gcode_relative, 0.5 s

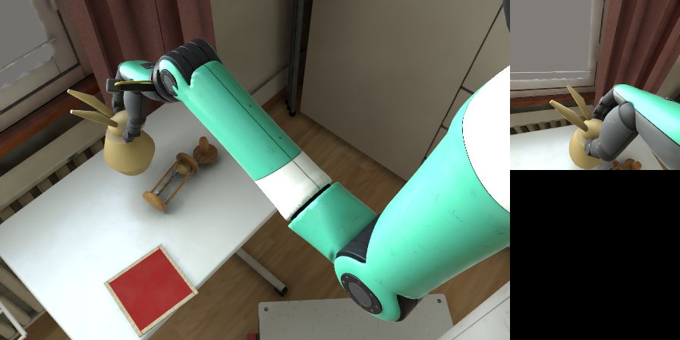R 490 -402 853, 40 11 -91, 28 -96 0, 41, tips 22 25 153, 30 85 154, 6 87 154. Camera 277 177 1525, -3 -56 -83, -100 5 0

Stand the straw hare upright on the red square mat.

G91 G1 X-13.5 Y93.6 Z21.6 A0.2 B-0.6 C17.2 S25.9
